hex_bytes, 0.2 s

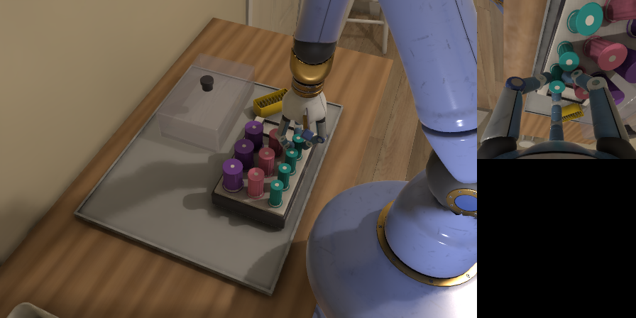R 124 664 598, 0 100 0, -84 0 55, 20, tips 0 -16 146, 16 9 146, -17 10 146. Base. Camera 780, -1 77 64, 100 1 0

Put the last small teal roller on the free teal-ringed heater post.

8068007DD800800800D818007D280281D8108037DB813804800800800
